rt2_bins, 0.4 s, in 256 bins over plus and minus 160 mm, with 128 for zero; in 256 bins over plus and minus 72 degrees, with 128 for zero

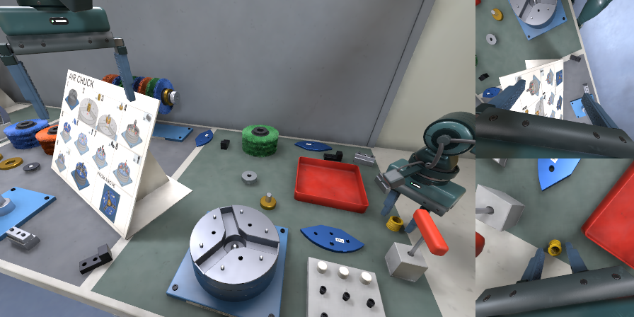R 435 -351 31, 0 0 -100, 87 50 1, 42. L 450 233 288, 0 0 -100, -61 79 0, 110. Base. Head 0 34. Camera 118 0 407, 82 0 -57, 0 -100 0

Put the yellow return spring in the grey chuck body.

0 128 128 128 128 127 127 254 128 128 128 128 128 128 0 128 128 128 128 128
